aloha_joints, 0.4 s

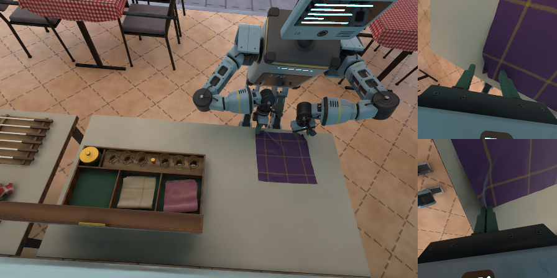R joints 91 39 -78 139 52 -103 1, 381 -133 28, 31 0 -95, 95 0 31, 2. L joints 126 18 -111 118 90 -91 107, 377 112 27, 0 35 -94, 14 -93 -35, 53. Torso joints 368. Base. Camera 1032 -426 1022, -50 3 -86, -5 100 6
[2.206, 0.320, -1.934, 2.066, 1.567, -1.584, 1.871, 0.49, 1.590, 0.677, -1.357, 2.424, 0.904, -1.799, 0.021, 0.02, 0.368, 0.000, 0.000, 0.000]

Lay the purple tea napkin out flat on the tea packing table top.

[2.209, 0.355, -1.938, 2.090, 1.555, -1.578, 1.860, 0.45, 1.590, 0.678, -1.357, 2.424, 0.904, -1.798, 0.021, 0.05, 0.368, 0.000, 0.000, 0.000]
